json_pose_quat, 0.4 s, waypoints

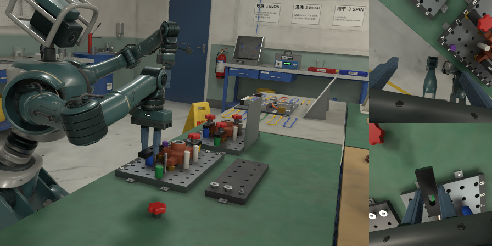R 372 -225 129, 0 0 -100, -86 51 0, 26. L 425 225 264, 0 0 -100, 0 -100 0, 110. Base. Camera 376 -1268 467, 8 97 -24, 100 -7 7
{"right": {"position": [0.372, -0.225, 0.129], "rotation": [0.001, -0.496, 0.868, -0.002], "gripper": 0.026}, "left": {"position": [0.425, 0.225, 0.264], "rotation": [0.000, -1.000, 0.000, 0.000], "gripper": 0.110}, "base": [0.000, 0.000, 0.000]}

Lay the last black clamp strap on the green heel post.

{"right": {"position": [0.412, -0.146, 0.125], "rotation": [0.003, -0.512, 0.859, -0.002], "gripper": 0.000}, "left": {"position": [0.425, 0.225, 0.263]}}
